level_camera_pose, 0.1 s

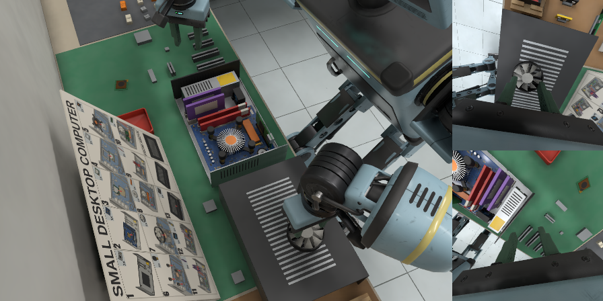R -108 685 720, 1 100 0, -96 1 26, 43. L 140 712 259, 0 100 0, -93 0 -37, 41. Base. Camera 1641, -2 86 51, 100 2 0
R473671430501600500404501526043 L535678315500600500407500463041 B500500500

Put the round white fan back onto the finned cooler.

L535680315500600500407500463081
